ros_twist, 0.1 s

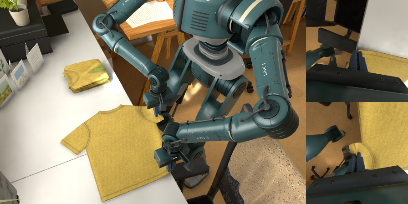R 272 37 33, 0 0 -100, 98 -21 0, 3. L 386 267 33, 0 0 -100, 98 -20 0, 4. Base. Camera 725 611 931, -40 -53 -75, -81 59 1

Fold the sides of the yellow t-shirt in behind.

right_twist: {linear: {x: 0.000, y: 0.001, z: 0.030}, angular: {x: -0.01, y: 0.12, z: 0.00}}
right_gripper: {position: 0.001}
left_twist: {linear: {x: 0.000, y: 0.001, z: 0.010}, angular: {x: -0.02, y: 0.12, z: 0.00}}
left_gripper: {position: 0.002}
cmd_vel: {linear: {x: 0.000, y: 0.000}, angular: {z: 0.00}}
